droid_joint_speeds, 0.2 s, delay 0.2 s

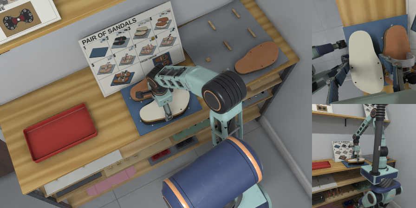R joints 14 17 28 124 -12 42 -71, 406 67 75, -1 -1 -100, 100 4 -1, 104. Torso joints 305. Base. Camera -124 277 1428, 38 -13 -92, -44 -90 -5

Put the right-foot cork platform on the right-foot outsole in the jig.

[-0.01, 0.02, -0.01, 0.00, -0.01, -0.02, 0.01, 0.33, 0.000, 0.000, 0.000, 0.00]
